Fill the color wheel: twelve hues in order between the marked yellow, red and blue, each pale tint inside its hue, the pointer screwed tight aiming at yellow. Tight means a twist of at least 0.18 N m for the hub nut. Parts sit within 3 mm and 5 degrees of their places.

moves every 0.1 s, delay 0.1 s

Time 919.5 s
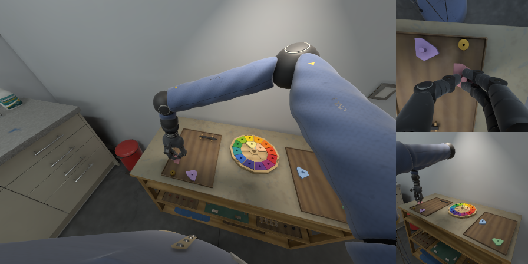C545 R469657360500600501403499524000t500487676i515510678m485508678e569534349

R531482502499487500500
R537487502499485499500
R541491503500484499500
R543495503500484500500e539488489
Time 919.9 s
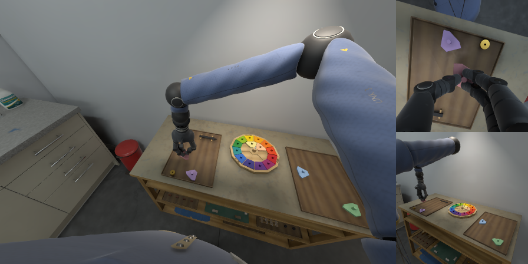C545 R484650361500600501400500503000t500487676i515510678m485508678e581526346

R545498503499483500500e539489487
R546498504499482499500
R545499504500482499500
R545498506500482500500
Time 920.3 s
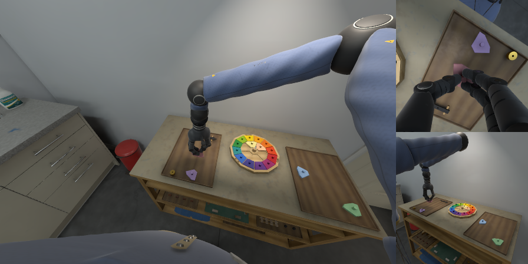C545 R503649363500600500403500477000t500487676i515510678m485508678e598520341

R545499505500482500500e536492483
R545499505500482499500e533491483
R544499505500482499500e532492483
R544499505499482499500e532493481
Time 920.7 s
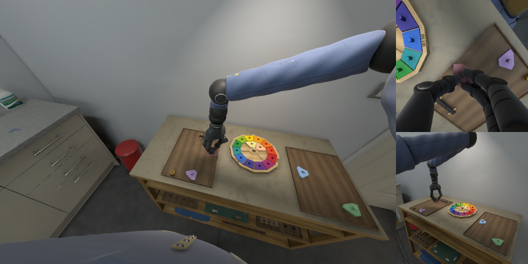C545 R524649365500600500413500451000t500487676i515510678m485508678e614517333

R545498505500482499500e532493480
R545498504500482500500e532494479
R546497503500482500500e531493478
R545498504500482499500e528495478
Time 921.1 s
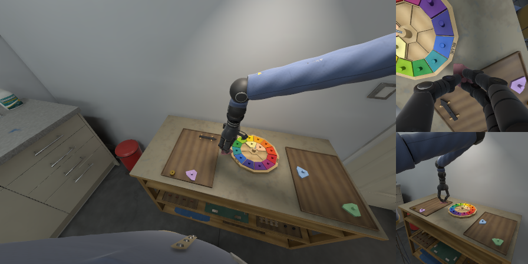C545 R544649367499600500429499429000t500487676i515510678m485508678e628513324

R545498505500482499500e526495478
R545499504500482499500e525496479
R544499504500482499500e524495479
R544500504500482499500e522496480
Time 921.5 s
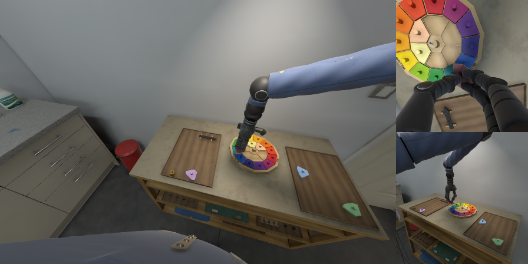C545 R564648369500600500452500412000t500487676i515510678m485508678e639510314

R543500504500482500500e521497480
R543501504500483500500e520498481
R542502503500483499500e520503481
R540504502501484499500e525516481
